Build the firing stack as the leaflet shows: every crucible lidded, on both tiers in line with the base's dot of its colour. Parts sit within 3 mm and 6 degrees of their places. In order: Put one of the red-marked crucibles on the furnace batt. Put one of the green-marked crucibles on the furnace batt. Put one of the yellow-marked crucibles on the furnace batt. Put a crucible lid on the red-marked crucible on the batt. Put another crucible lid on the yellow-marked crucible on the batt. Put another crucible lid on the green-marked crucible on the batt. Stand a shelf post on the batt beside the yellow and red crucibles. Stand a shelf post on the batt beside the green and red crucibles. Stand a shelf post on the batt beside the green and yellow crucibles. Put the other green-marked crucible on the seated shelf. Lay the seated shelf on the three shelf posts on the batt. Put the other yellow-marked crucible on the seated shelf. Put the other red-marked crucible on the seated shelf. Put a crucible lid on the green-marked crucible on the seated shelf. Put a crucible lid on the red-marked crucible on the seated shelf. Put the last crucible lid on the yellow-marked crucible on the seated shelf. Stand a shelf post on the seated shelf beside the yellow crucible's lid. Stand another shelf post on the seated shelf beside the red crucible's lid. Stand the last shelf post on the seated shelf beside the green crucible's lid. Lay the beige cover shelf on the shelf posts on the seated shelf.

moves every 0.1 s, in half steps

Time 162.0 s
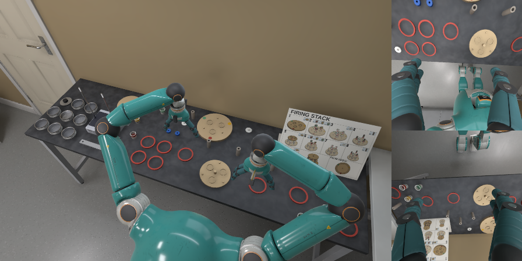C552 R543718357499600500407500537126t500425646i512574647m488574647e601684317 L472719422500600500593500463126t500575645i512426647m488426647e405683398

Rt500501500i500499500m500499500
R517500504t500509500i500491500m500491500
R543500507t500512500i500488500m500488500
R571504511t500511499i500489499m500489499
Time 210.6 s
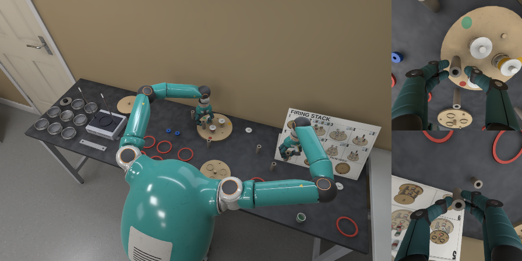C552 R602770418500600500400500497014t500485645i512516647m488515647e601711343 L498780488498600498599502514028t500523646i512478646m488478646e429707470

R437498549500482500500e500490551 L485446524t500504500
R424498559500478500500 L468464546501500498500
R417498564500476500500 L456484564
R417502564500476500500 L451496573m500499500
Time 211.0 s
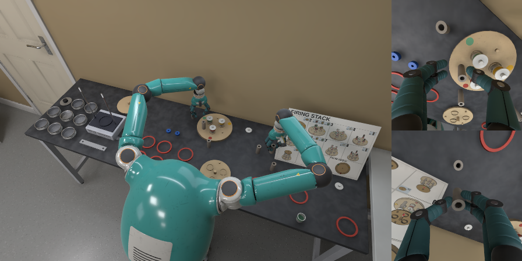C552 R585769432500600500402500481014t500485645i512516647m488515647e601709357 L490773499499600498599501514035t500527646i512475646m488475647e424705470

R418502563500476500500 L451510576503500500500
R418500563500476500500e481492580 L452520572
R417498564499476502500e475488582 L463530552
R417498564502476501500 L476532532503500500500
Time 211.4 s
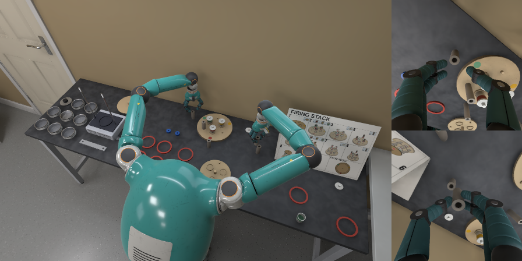C552 R567769446500600500407500463014t500485645i512516647m488515647e597707375 L481778512500600499599501514036t500527646i512474646m488474647e420710471

R418500563502476501500 L490520515
R420502561500476500500 L498506506
R418504563500476500500e452500582
R417506564500476500500e447502578
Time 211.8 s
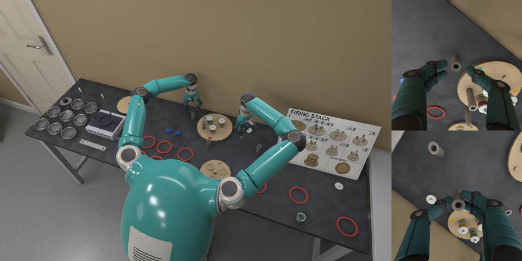C552 R550770460500600499415500447014t500485645i512516647m488515647e588708394 L481780514500600500599500514036t500527646i512474646m488474647e420711472

R418510563502476501500e445508574
R420516561502476501500e441510570
R425524558500476500500
R432528553500478500500
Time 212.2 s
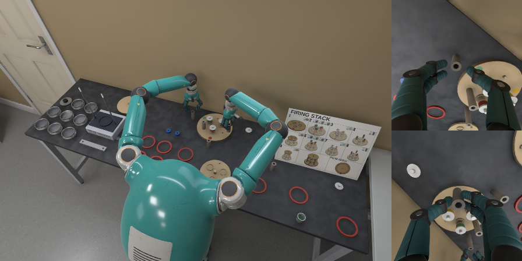C552 R532774473500600499427499432014t500485645i512516647m488515647e574710410 L481780514500600500599500514036t500527646i512474646m488474647e420711472

R447534540502482501500
R466536526503486500500
R484522513
hold
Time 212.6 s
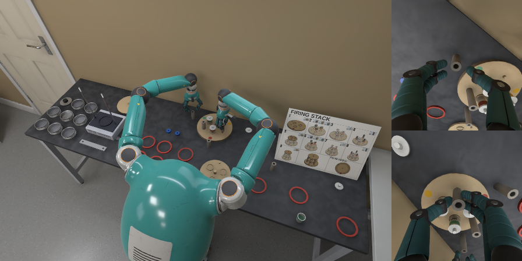C552 R526780478500600500432500426014t500485645i512516647m488515647e567715417 L481780514500600500599500514036t500527646i512474646m488474647e420711472

R500500500
hold
R500502500 L500502500t500496500i500504500m500504500
R502510501497500503500 L501518498498502499500t500497500i500502500m500502500
R503518503495500503500t500504499i500495498 L501534498t500494498i500504499m500505499
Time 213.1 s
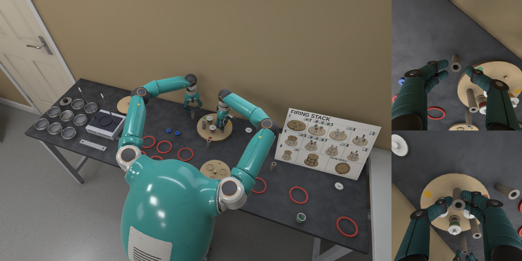C552 R526782478499600499432498426014t500485645i512516647m488515647e567716417 L481783513500600500599500514031t500524645i512477646m488476647e420712472

R503520503 L500538500t500499500i500501500m500501500
R502516501 L500530500t500496499i500502499m500503499
R501512498 L500518500t500501501i500501501m500501501
R500510500 Lt500498500i500501500m500502500
